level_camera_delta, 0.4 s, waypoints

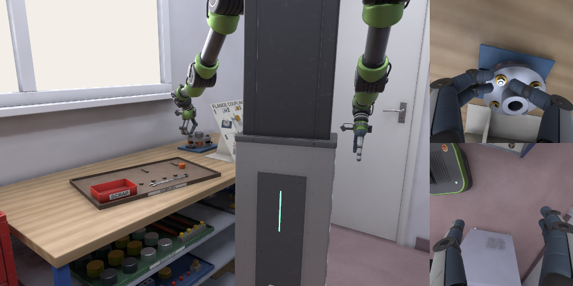R 647 392 1424, 0 100 0, 35 0 94, 126, tips 0 -75 146, 12 74 147, -12 74 147. L -141 358 1723, 0 100 0, 50 0 87, 22, tips 0 20 129, 12 -19 131, -12 -19 131. Base. Camera 436, 0 23 97, 100 1 0

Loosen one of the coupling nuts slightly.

R500500500 L500506500500500500498t500498501i500502500m500502500
